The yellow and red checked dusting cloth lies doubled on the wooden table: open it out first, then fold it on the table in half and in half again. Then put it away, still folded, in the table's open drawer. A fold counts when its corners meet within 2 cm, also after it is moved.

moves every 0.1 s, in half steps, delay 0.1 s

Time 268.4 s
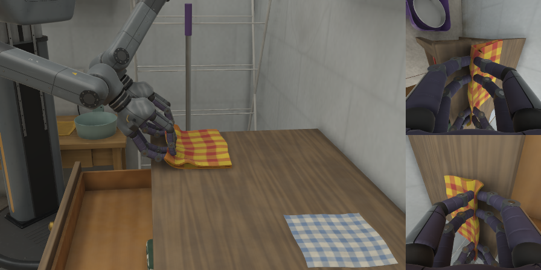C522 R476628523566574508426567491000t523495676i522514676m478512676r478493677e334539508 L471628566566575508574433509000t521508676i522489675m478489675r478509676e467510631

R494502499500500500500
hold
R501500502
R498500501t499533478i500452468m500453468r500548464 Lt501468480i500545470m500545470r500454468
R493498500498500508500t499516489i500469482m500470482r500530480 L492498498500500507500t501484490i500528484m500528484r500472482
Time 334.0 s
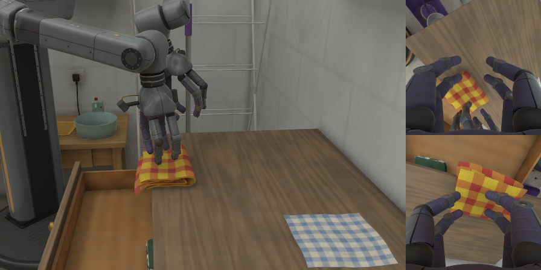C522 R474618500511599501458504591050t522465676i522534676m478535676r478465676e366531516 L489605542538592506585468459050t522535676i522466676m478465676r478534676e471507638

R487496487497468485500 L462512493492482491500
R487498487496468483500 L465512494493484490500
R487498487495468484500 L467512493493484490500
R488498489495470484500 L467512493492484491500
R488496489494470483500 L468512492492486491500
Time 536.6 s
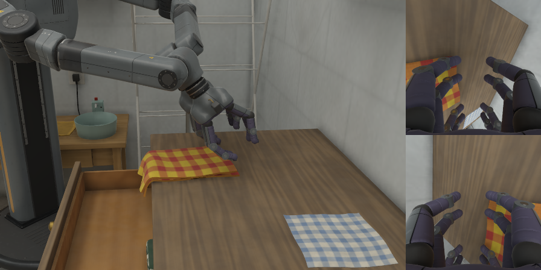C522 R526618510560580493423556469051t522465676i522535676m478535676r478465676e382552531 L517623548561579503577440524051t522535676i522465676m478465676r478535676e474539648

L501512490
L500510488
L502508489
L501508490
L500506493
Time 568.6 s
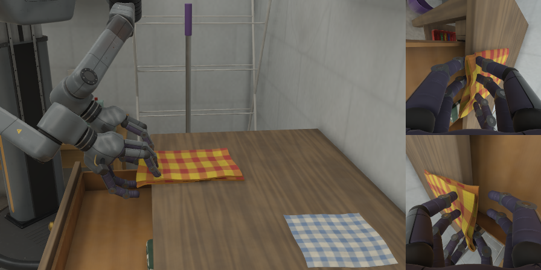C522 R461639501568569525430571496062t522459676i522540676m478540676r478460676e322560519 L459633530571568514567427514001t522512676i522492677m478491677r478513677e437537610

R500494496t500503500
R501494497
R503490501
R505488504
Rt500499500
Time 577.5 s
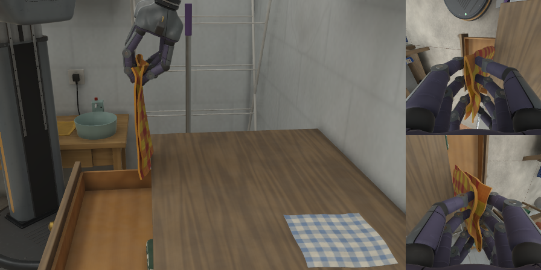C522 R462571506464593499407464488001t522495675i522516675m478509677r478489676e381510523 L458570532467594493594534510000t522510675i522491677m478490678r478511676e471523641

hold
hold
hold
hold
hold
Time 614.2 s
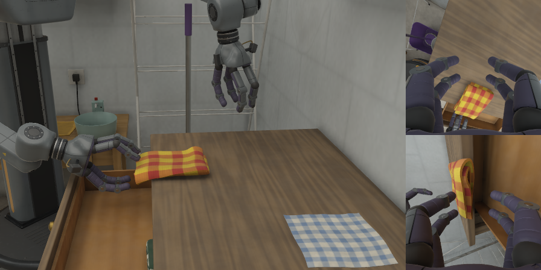C522 R450639516593534511466594496071t522455676i522545676m478545676r478454676e296577545 L526600547518598502552493415059t522539676i522461676m478461676r478539676e472518642

hold
R521496503
R541496504
R549496506
R547496506
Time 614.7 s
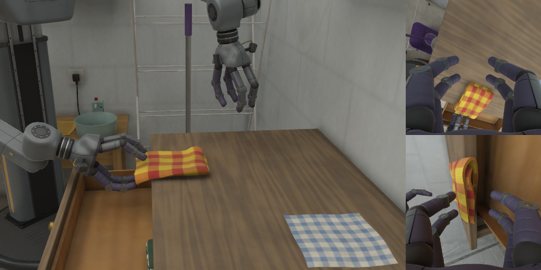C522 R455639516593534511466594496071t522455676i522545676m478545676r478454676e300578544 L526599547518598502552493415059t522539676i522461676m478461676r478539676e472518642

R538496504
R529496505
R517498504
hold
hold
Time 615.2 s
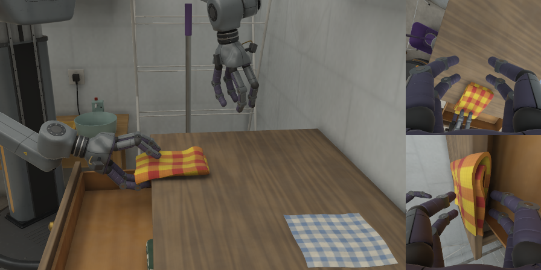C522 R464638517593534511466594496071t522455676i522545676m478545676r478454676e308579543 L526599547518598502552493415059t522539676i522461676m478461676r478539676e472518642

hold
R497494499t500504500i500496500m500496500r500504500
R496488500t500505500i500495500m500495500r500505500
R496488500t500505500i500495500m500495500
R496488500t500505500i500495500m500495500r500505500
R496488500t500505500i500495500m500495500r500505500
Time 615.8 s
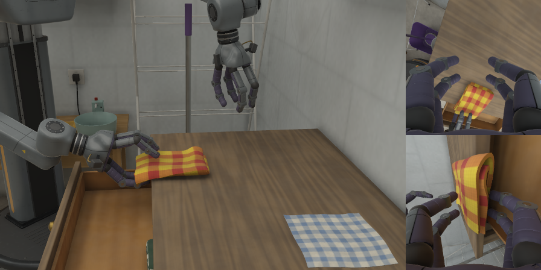C522 R463636517593534511466594496063t522459676i522541676m478541676r478458676e306578542 L526599547518598502552493415059t522539676i522461676m478461676r478539676e472518642

R493486500t500505500i500495500m500495500r500505500
R496486500t500505500i500495500m500495500r500505500
R497488499t500505500i500494500m500495500r500505500
R498488501t500505500i500494500m500495500r500505500
R498488501t500505500i500494500m500495500r500505500
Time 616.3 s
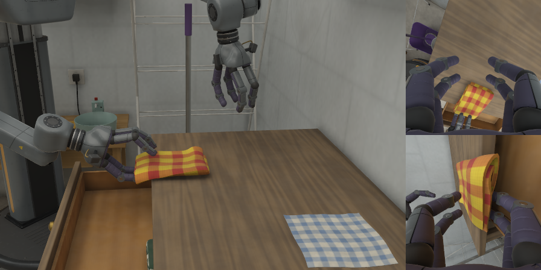C522 R462633517593534511466594496048t522467676i522534676m478534676r478465676e304576540 L526599547518598502552493415059t522539676i522461676m478461676r478539676e472518642

Rt500505500i500494500m500495500r500505500
R499502498t500505500i500494500m500495500r500505500
R497506499t500505500i500494500m500495500r500505500
R497506499t500505500i500494500m500495500r500504500
R497506499t500505500i500494500m500495500r500504500
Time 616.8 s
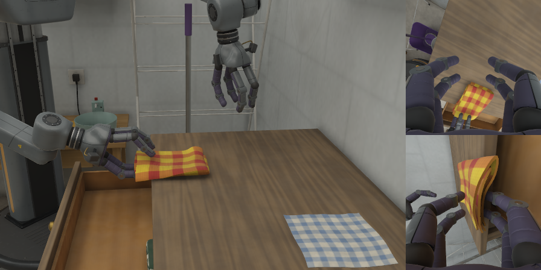C522 R461632517593534511466594496031t522475676i522525676m478527676r478472676e303576540 L526599547518598502552493415059t522539676i522461676m478461676r478539676e472518642

R497506499t500505500i500494500m500495500r500504500
R498506501t500505500i500494500m500495500r500504500
R500504500t500505500i500494500m500495500r500504500
R497504499t500505500i500494500m500495500r500504500
R497504499t500506499i500494499m500495500r500504500
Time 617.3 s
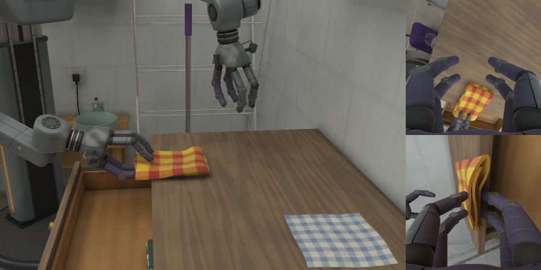C522 R461634517593534511466594496016t522482676i522518677m478520676r478478676e303577541 L526599547518598502552493415059t522539676i522461676m478461676r478539676e472518642

R498506501t500507499i500493499m500495500r500505500
R498504501t500502499i500493499m500495500r500505500
Ri500498499m500494500r500506500
R500502500m500494500r500507500
Rm500493499r500508499
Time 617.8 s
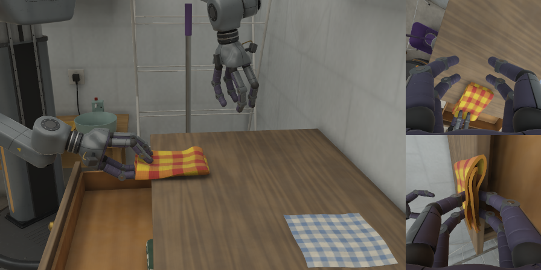C522 R460635517593534511466594496013t522483677i522515677m478516677r478481677e303577541 L526599547518598502552493415059t522539676i522461676m478461676r478539676e472518642

Rm500492499r500506498
Rt500508497i500489496m500488495r500514495
Rt500521490i500470485m500470484r500532484
Rt500532482i500456472m500456470r500548470
Rt500536479i500454469m500453466r500552465
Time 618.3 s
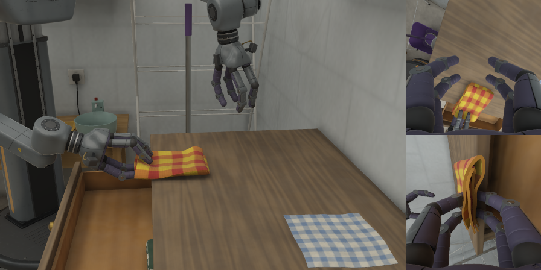C522 R460635517593534511466594496008t522484676i522512675m478511676r478483677e303577542 L526599547518598502552493415059t522539676i522461676m478461676r478539676e472518642

R497502499i500456470m500454468r500551466
Rt500534481
R494496499i500457471
R493478500
R488460500500500504500m500455469
R483446499499500513500
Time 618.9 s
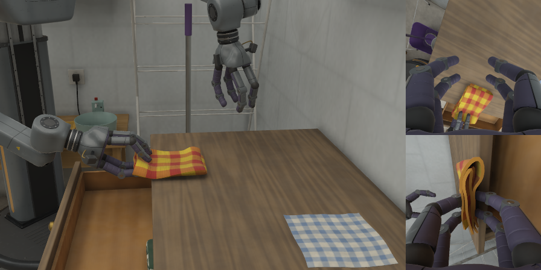C522 R460632517593534511466594496006t522485675i522511674m478509675r478483677e302576540 L526600547518598502552493415059t522539676i522461676m478461676r478539676e472518642

R483446499499498520500e480410406
R486462500500498522500e496410412
R490476499500498522500e509416425
R492480498499498520500r500550467
R492478498499498520500e519422445
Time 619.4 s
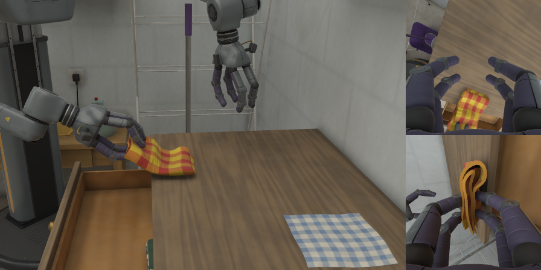C522 R456622517587547511453588495006t522486675i522511674m478510675r478484677e298555519 L526599547518598502552493415059t522539676i522461676m478461676r478539676e472518642

R490478499500498522500e520434456
R491476497499500524500e518450469
R491470494497502528500
R492456488493504533500
R493444481494510535500
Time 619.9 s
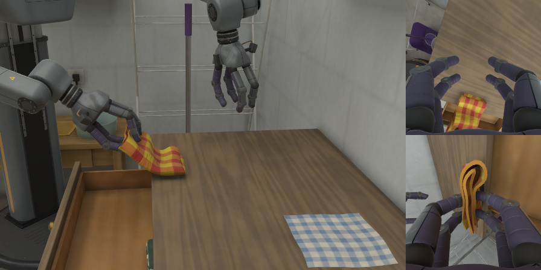C522 R453616516575566509435575493006t522486675i522511675m478510675r478484676e303538508 L526599547518598502552493415059t522539676i522461676m478461676r478539676e472518642

R491440475497518533500i500456470m500454468
R492442472500524529500
R492448472502528525500
R493460471502530522500
R495474470501532521500
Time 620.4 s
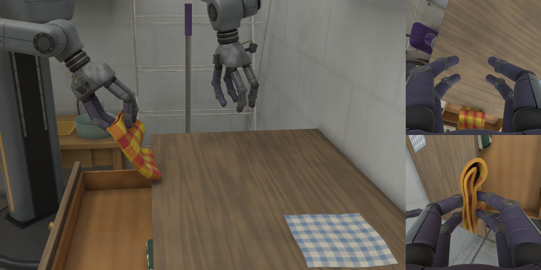C522 R449602508555584495417555505006t522486675i522512675m478510676r478485676e309530504 L526599547518598502552493415059t522539676i522461676m478461676r478539676e472518642

R495486467501534516500
R497494462500536512500
R500500460501536509500
R502500456502538506500
R505502456502538503500
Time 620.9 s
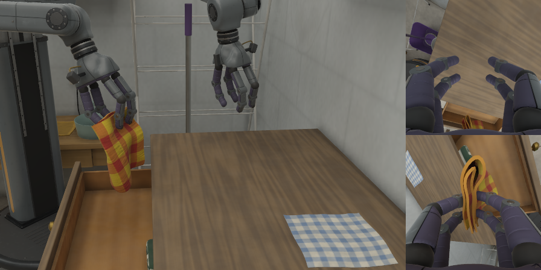C522 R447599497539590481416543533006t521487675i522512675m478511676r478485676e316529503 L526599547518598502552493415059t522539676i522461676m478461676r478539676e472518642

R507504455501538502500
R507506455500538500500
R506506453500538500500
R506506453499538498500
R507508455499538498500
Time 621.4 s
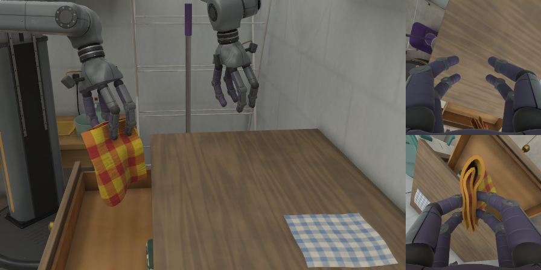C522 R449600484529591470432542561006t521487675i522512675m478511676r478485676e324531504 L526599547518598502552493415059t522539676i522461676m478461676r478539676e472518642

R507512455499536498500
R507518455501536497500
R505526456501538497500
R507532455499538498500
R508536457499538498500
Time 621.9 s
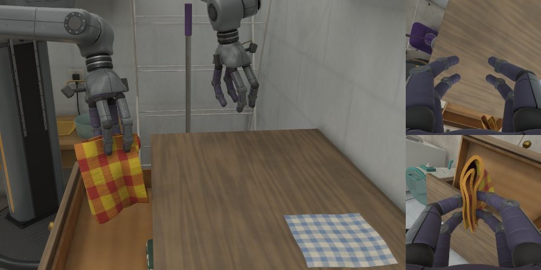C522 R450605471518591462458542580006t521487675i522511675m478511676r478485676e333533505 L526599547518598502552493415059t522539676i522461676m478461676r478539676e472518642

R508540457498538497500
R508542461496534498500
R507538467499528498500
R505524478499520498500
R501508490
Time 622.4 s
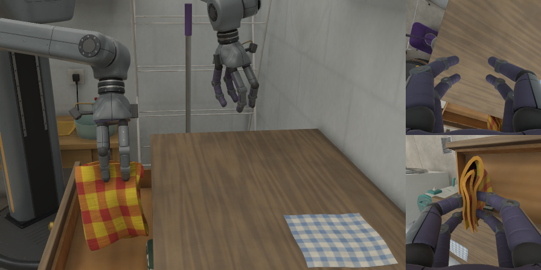C522 R452616460506590457486543589006t520487675i522511675m478510676r478485676e345537509 L526600547518598502552493415059t522539676i522461676m478461676r478539676e472518642

hold
R498498501499502498500
hold
hold
hold
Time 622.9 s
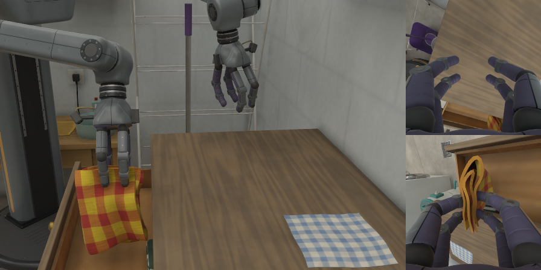C522 R452617458505590456489544589006t520486675i522511675m478510676r478485676e347537510 L526599547518598502552493415059t522539676i522461676m478461676r478539676e472518642

hold
hold
hold
hold
hold
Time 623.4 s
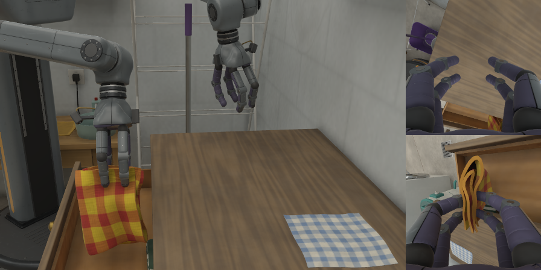C522 R452617458505590456489544589006t520486675i522511675m478510676r478485676e347537510 L526599547518598502552493415059t522539676i522461676m478461676r478539676e472518642

hold
hold
hold
hold
hold
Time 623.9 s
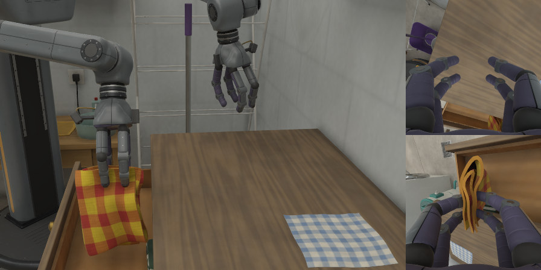C522 R452617458505590456489544589006t520486675i522511675m478510676r478485676e347537510 L526599547518598502552493415059t522539676i522461676m478461676r478539676e472518642

hold
R492498503500508500500
R482498505502514499500
R474498505502516499500
R473498503499516498500
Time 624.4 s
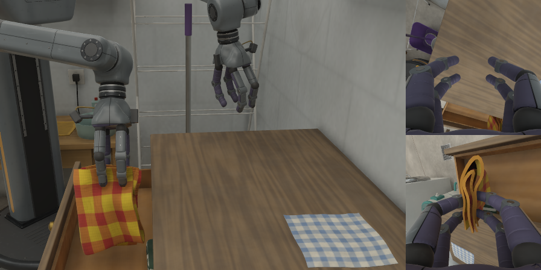C522 R450617459503590456493544590006t520487675i522511675m478510676r478485676e346537510 L526600547518598502552493415059t522539676i522461676m478461676r478539676e472518642

R474498505500516500500
R479502509500514500500
R490510514497510499500
R497520525496504500500
R502528539496502500500
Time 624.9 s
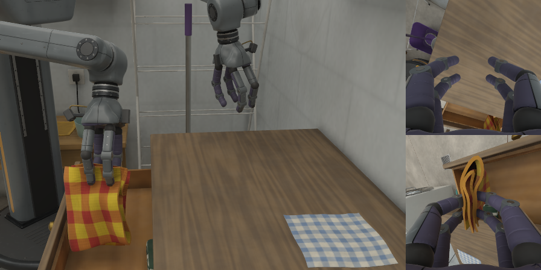C522 R444618461498590455504545589006t520486675i522511675m478510676r478485676e342538509 L526599547518598502552493415059t522539676i522461676m478461676r478539676e472518642

R502536551493502500500
R502540558493502500500
R502538563493502500500e508512509
R503536564493502500500
R503538564493502500500
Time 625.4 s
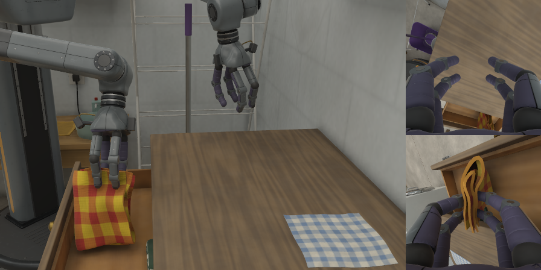C522 R445627475498587450504550587006t520486675i522511675m478510676r478485676e343542511 L526599547518598502552493415059t522539676i522461676m478461676r478539676e472518642

R502542563493500500500
R503544560493500500500
R502548558493502500500
R501552557493502500500e530508517
R502554551493502500500e541492512
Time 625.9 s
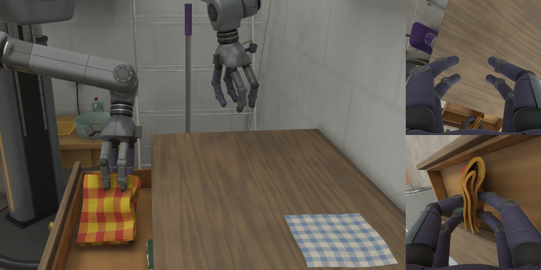C522 R445640491498583444504556583006t520486675i522511674m478510675r478485676e348548516 L526599547518598502552493415059t522539676i522461676m478461676r478539676e472518642

R504554547494502499500e545492514
R502554544494500499500e541500519
R500550540496500500500e538502523
R501542531496502500500e533500522
R501532521e524506518
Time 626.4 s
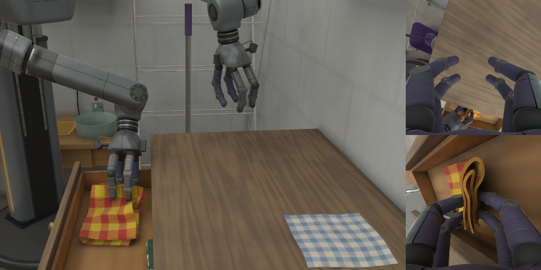C522 R446653503497580440503560580006t520486675i522511674m478510675r478485676e359547521 L526600547518598502552493415059t522539676i522461676m478461676r478539676e472518642

R500518512
hold
hold
hold
hold
